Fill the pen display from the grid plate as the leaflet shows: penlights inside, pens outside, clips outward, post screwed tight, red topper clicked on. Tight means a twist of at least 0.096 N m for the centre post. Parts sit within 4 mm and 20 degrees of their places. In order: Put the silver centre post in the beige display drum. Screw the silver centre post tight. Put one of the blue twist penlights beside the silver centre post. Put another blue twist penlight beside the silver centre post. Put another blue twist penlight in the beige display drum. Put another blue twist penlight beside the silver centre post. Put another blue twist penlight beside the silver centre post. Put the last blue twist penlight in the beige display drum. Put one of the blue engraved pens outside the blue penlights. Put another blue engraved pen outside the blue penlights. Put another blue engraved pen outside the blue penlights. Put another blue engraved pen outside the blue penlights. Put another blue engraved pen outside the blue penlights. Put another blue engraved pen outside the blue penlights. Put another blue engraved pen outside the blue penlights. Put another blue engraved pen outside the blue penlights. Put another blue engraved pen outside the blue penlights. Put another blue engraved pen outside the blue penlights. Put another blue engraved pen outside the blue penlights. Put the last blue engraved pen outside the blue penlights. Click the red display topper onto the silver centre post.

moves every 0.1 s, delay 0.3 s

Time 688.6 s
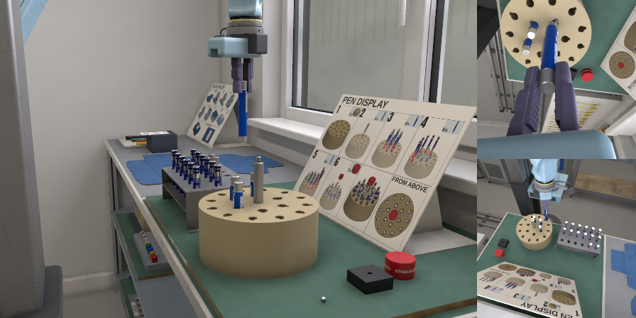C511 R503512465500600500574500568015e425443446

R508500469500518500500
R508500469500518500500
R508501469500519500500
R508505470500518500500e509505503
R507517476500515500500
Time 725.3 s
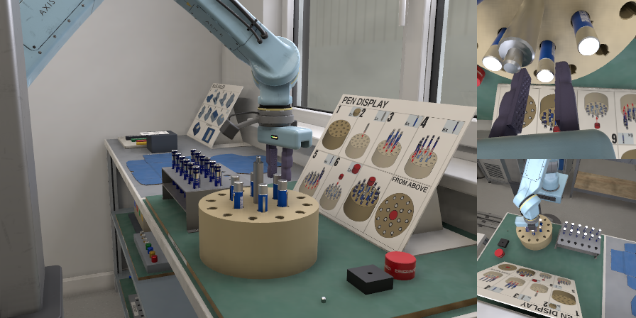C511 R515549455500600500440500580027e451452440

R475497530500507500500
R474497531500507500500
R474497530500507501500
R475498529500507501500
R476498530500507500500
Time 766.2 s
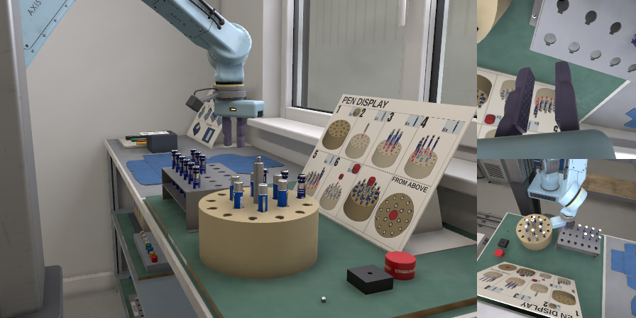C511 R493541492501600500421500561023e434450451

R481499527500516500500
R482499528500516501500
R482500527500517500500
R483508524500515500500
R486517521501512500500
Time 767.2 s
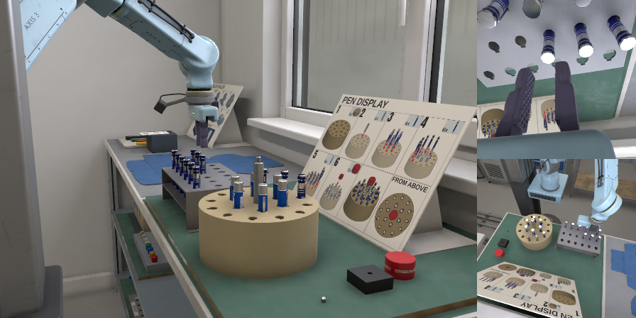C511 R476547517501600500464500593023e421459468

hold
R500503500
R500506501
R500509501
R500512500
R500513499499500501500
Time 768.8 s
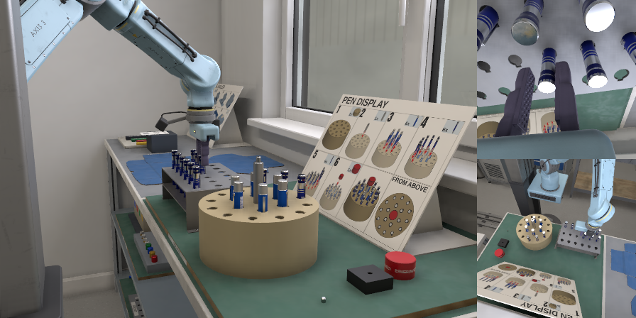C511 R476557516500600500464500593023e423464471

hold
hold
hold
R500500500500500500495
hold
hold
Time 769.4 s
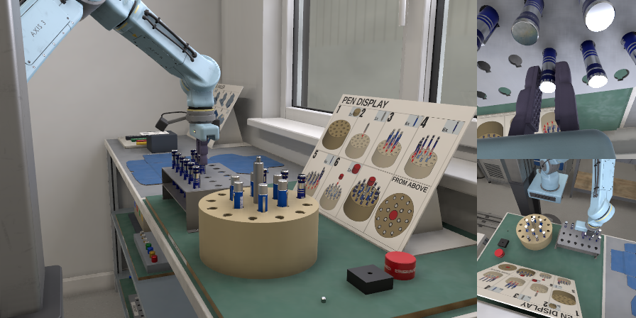C511 R477557516500600500464500593014e423464471

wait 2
R500493500
R500484500
R500471500
R500463500
R500459500
R501459500
R502459499500499500500
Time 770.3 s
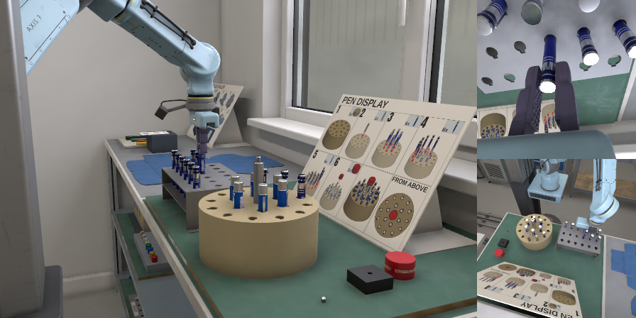C511 R477547516500600500464500593014e422461469

R502461496500497500500
R503464491500492500500
R505469486500488500500
R507480483500485500500
R509491481500483500500
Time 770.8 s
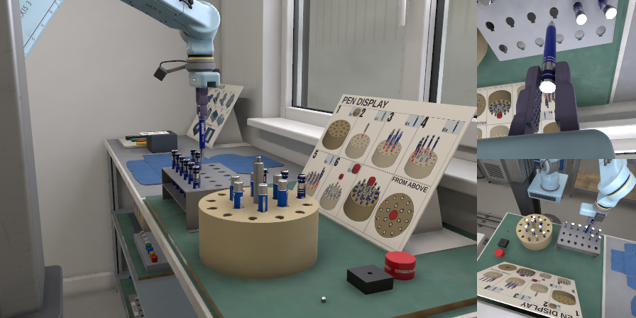C511 R477525515500600500461500592014e420453461

R509498480500482500500
R509500480499482500500
R508501480499482500500
R509501480500482500500
R508500479500482500500
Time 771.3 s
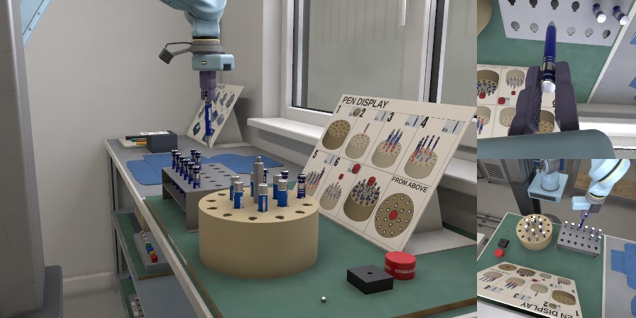C511 R481518505500600500435500576014e423447452

R509500479500482500500
R509500480500482500500
R509499481500483500500
R508499480500483500500
R509500480500482500500
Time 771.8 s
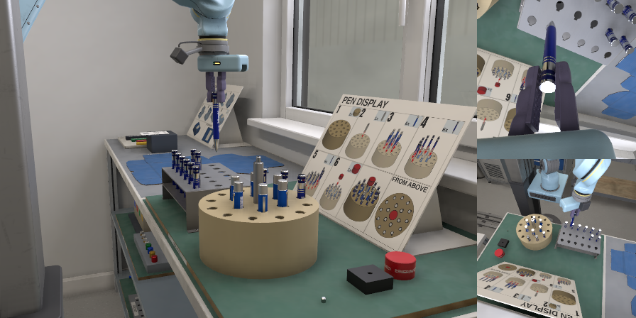C511 R486518494500600500413500549014e426443445

R509500479500482500500
R509500480500482500500
R509500480500482500500
R509500480500482500500
R509500479500482500500
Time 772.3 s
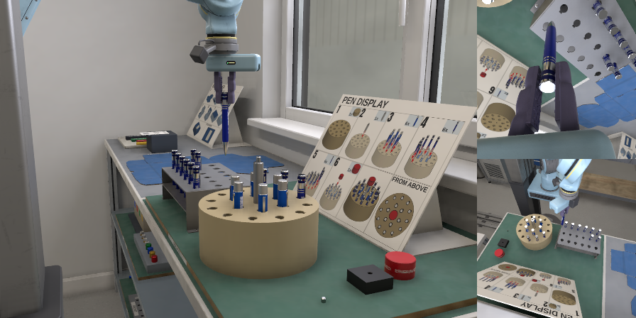C511 R491518483500600500402500517014e429440438

R508500480500482500500
R509500480500483500500
R508504480500483500500
R507516484500485500500
R506527488500489500500
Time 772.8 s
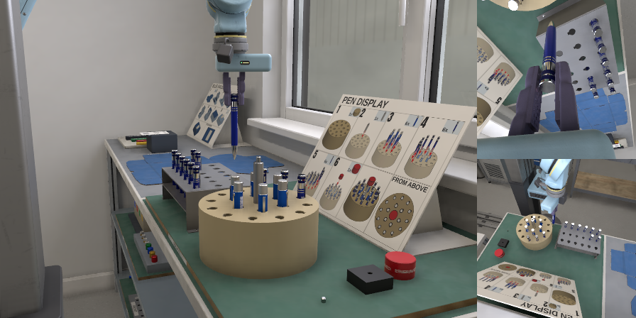C511 R495518472500600500401500483014e431438431

R503527494500494500500
R501519498
R500509500
R500503500
hold
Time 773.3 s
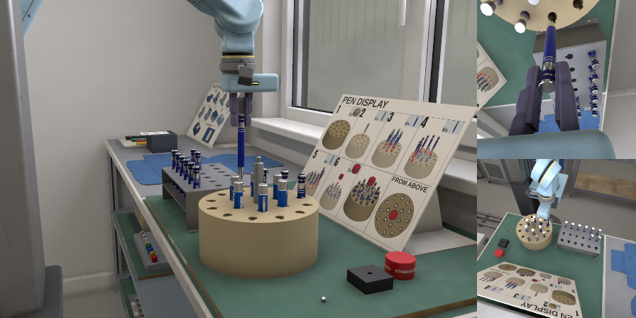C511 R498528465500600500407500463014e436439429

R500500500
hold
R500502500
R500504501
R500506501
R500506500
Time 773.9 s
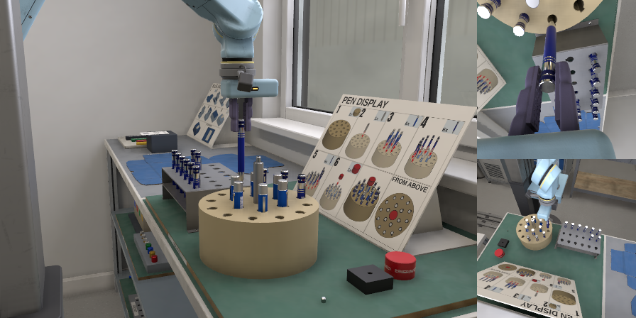C511 R498530465500600500407500463014e436439430

R500506500
R500506500
R500506500
R500505500
R500505500
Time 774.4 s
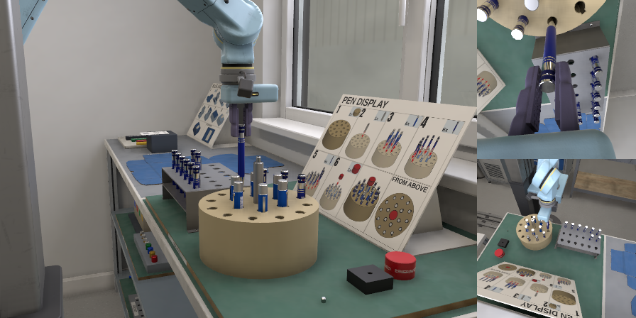C511 R498533466500600500407500463014e437440431

R500506500
R500506500
R500505500
R500505500
R500505500
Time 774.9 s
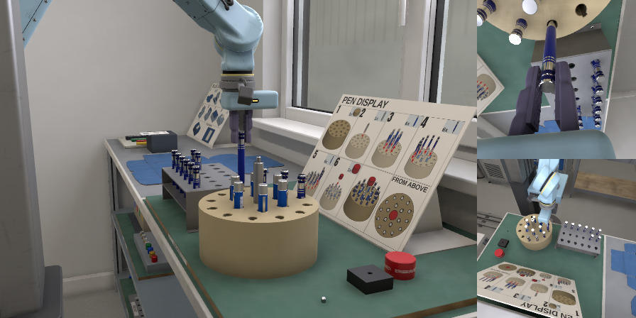C511 R498536466500600500407500463014e438441432

R500505500
R500506500
R500506500
R500506500
R500506500
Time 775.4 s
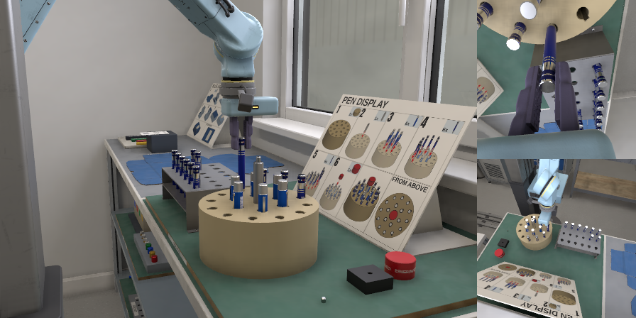C511 R498539466500600500407500463014e439442433

R500506500
R500505500
R500505500
R501506500
R501506500
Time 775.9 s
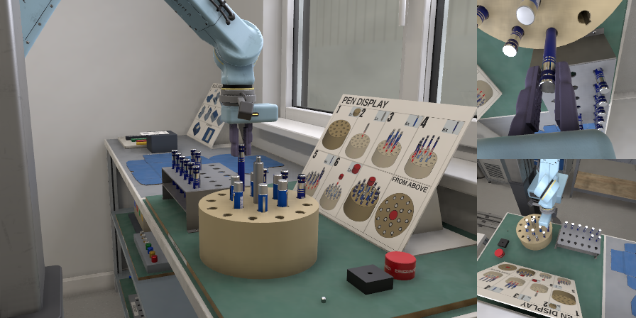C511 R498542466500600500407500463014e441443434

R500505500
R500505500
R500506500e500503505
R500506500
R500506500
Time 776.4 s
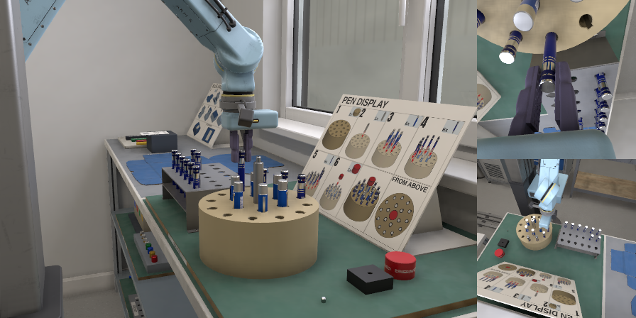C511 R498545466500600500407500463014e442444435

R500506499
R500506499
R500505500
R500505500
R500506500
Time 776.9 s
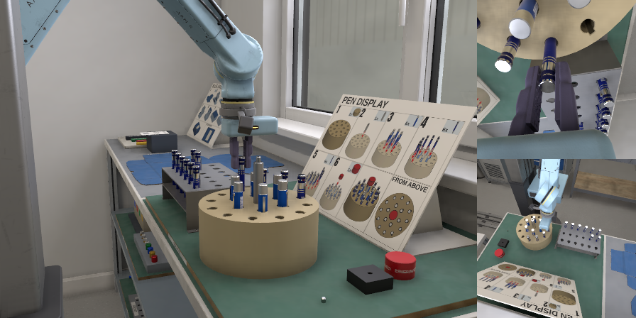C511 R498549466500600500407500463014e443445437

R500506500
R501506500
R501505500
R500505500
R500504500
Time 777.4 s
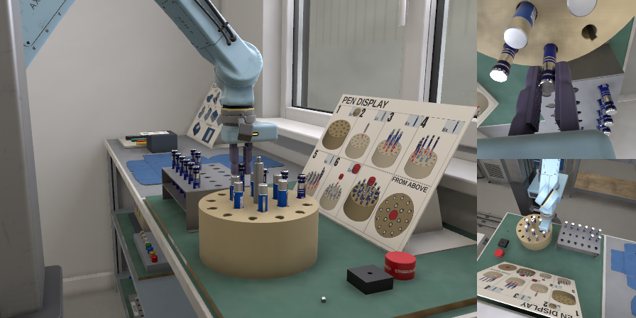C511 R498552466500600500407500463014e444447438

R500503500
R500503500
R500503500
R500502500
R500500500
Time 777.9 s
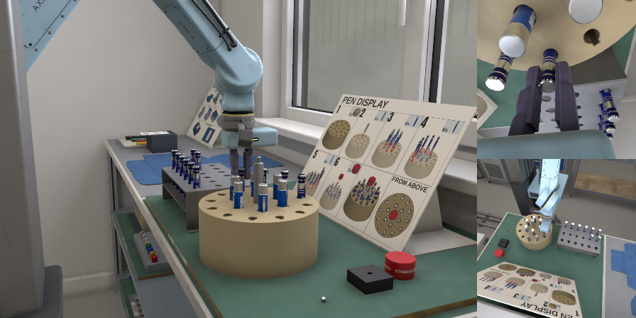C511 R498554466500600500407500463014e445448438

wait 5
R500500500500500500514
R500500500500500500509
hold
hold
hold
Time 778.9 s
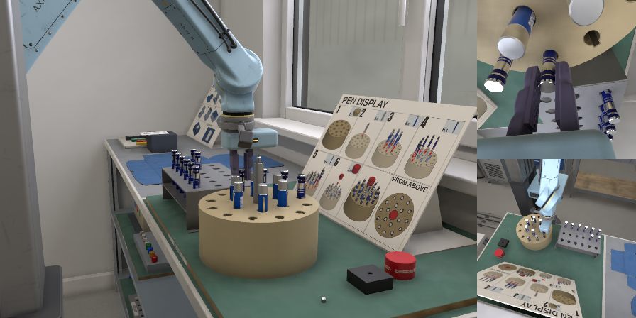C511 R498555466500600500407500463019e445448438

R499499499
hold
hold
R499500500
hold
hold
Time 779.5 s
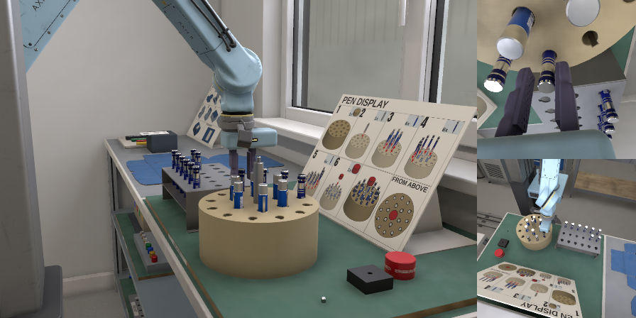C511 R498554465500600500407500463023e445448438

R500493500
R500484501
R498474505500503500500
R496469510500507500500
R494478516500512500500
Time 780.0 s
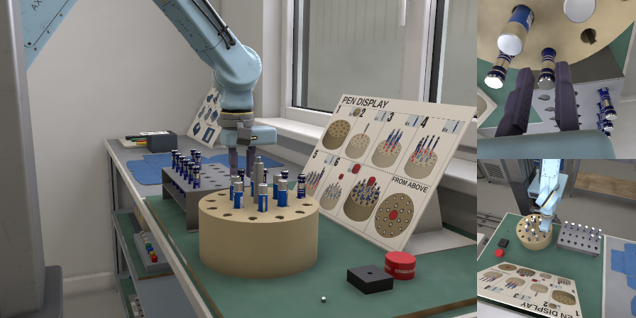C511 R498552465500600500407500463023e444447438

R491492522500516500500
R490499525500518500500
R490499525500518500500
R490499524500518500500
R489500525500518501500
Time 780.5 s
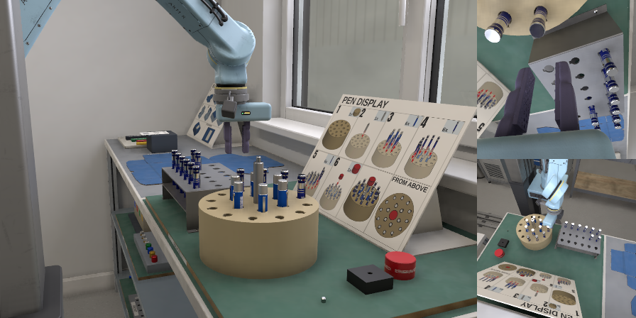C511 R495542474500600500401500483023e438444438

R490499525500518500500
R490499524500519500500
R490499524500518500500
R489499524500518500500
R489499525500518500500
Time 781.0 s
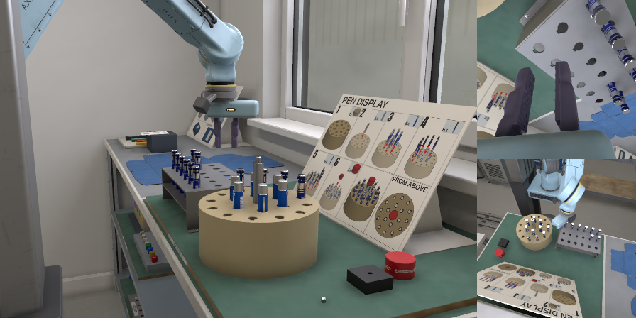C511 R489541487500600500402500518023e433447447

R490499525500518500500
R490499524500518500500
R490499524500518500500
R490499524500518500500
R490500524500518500500
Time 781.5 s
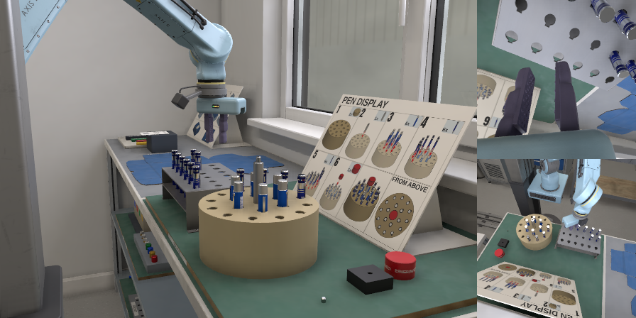C511 R484541500500600500414500550023e427450455

R490500525500518500500
R489499525500519500500
R489499524500518500500
R489500523501517500500
R490508523501517500500
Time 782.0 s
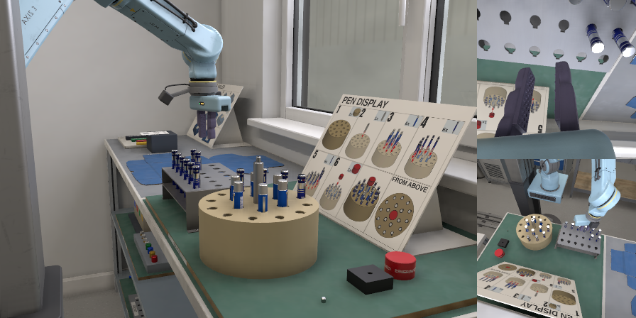C511 R478540514500600500436500577023e422456464

R492517520500515500500
R495520513500509500500
R498517504500504500500
R500510500
hold
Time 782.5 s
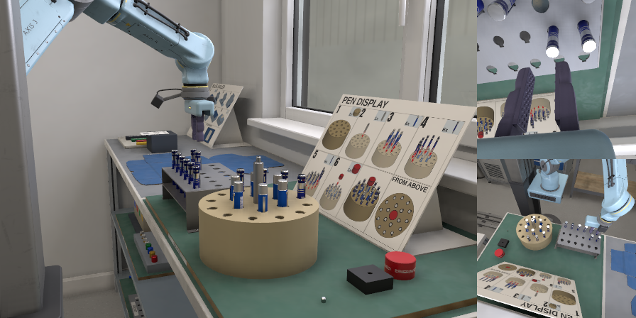C511 R473545526500600500462500593023e418464472

hold
hold
hold
R500502500
R500505500
R501509500
